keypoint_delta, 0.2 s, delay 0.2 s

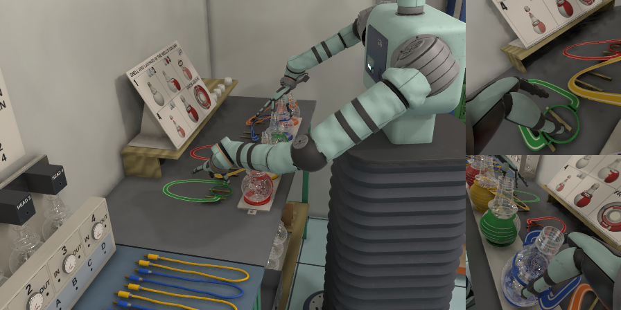R 156 699 1634, 13 93 -34, -96 3 -28, 81, tips 11 1 106, 23 81 107, 4 132 82. L -78 739 1239, 23 91 33, 84 -1 -55, 79, tips 17 -10 107, 22 -74 108, 4 -129 85. Base. Camera 1596, -2 47 88, 100 5 0

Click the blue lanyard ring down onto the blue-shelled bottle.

R500507500496501499504501501t501510501i498496501m500500500 L500500500496500503503500498t500500500i500500500 B500500500
